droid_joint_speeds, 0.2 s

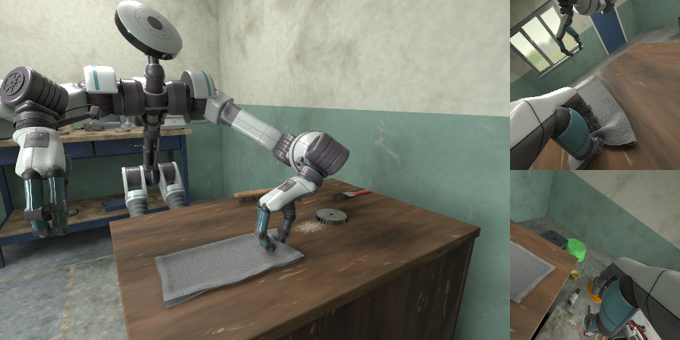R joints 99 63 -61 116 -125 79 -127, 743 -311 153, 1 0 -100, 100 -8 1, 42, tips 22 27 153, 30 89 154, 6 90 154. L joints 89 32 -49 76 94 -82 -61, 815 120 24, 0 -9 -100, 4 100 -9, 14, tips 21 -38 153, 30 -72 155, 6 -73 155. Torso joints 363. Camera 1335 -234 369, -84 48 -25, 50 87 0

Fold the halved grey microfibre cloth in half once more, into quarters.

[0.00, 0.00, 0.00, 0.00, 0.00, 0.00, 0.00, 0.65, 0.000, 0.000, 0.000, 0.000, 0.000, 0.000, 0.000, 0.000, 0.000, 0.00, 0.00, 0.00, 0.00, 0.00, 0.00, 0.00, 1.00, 0.000, -0.015, 0.000, 0.000, 0.007, 0.004, 0.000, 0.014, 0.000, 0.000]
